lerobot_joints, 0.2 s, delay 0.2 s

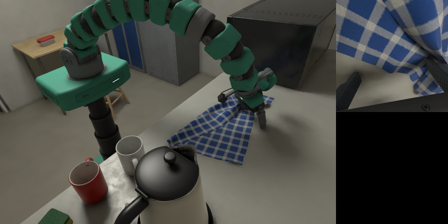R joints -12 23 -1 12 18 17 -55, 744 245 916, 16 27 -95, -86 50 -1, 109. Torso joints 396. Camera 974 -391 1438, -58 54 -61, 73 68 -10
{"j1.pos": -12.3, "j2.pos": 22.7, "j3.pos": -1.2, "j4.pos": 11.8, "j5.pos": 17.5, "j6.pos": 17.4, "j7.pos": -54.5, "grip.pos": 99, "t1.pos": 395.9}

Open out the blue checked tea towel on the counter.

{"j1.pos": -12.1, "j2.pos": 22.2, "j3.pos": -1.5, "j4.pos": 11.6, "j5.pos": 16.6, "j6.pos": 18.1, "j7.pos": -53.3, "grip.pos": 89, "t1.pos": 395.8}
